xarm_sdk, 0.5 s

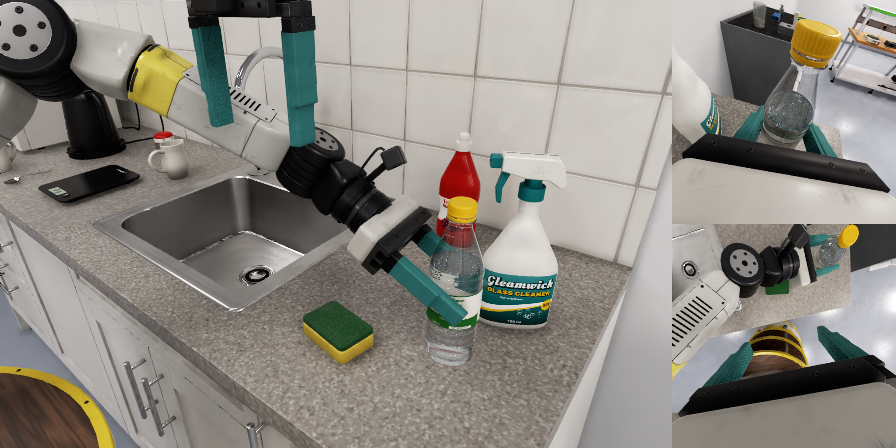R 471 -204 1267, 0 0 -100, 0 -100 0, 110. L 614 -375 1045, 7 -86 -50, -100 -9 0, 58. Camera 182 -557 1384, 66 59 -46, 65 -76 -4
right.set_servo_cartesian([471.4, -203.9, 1266.7, -179.9, 0.1, 0.0])
right.set_gripper_position(850)
left.set_servo_cartesian([614.2, -375.0, 1045.2, -180.0, -59.9, -85.1])
left.set_gripper_position(449)

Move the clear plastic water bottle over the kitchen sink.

right.set_servo_cartesian([471.7, -203.8, 1266.6, -180.0, 0.1, 0.0])
left.set_servo_cartesian([614.7, -374.9, 1063.8, -179.9, -60.0, -85.2])
left.set_gripper_position(367)
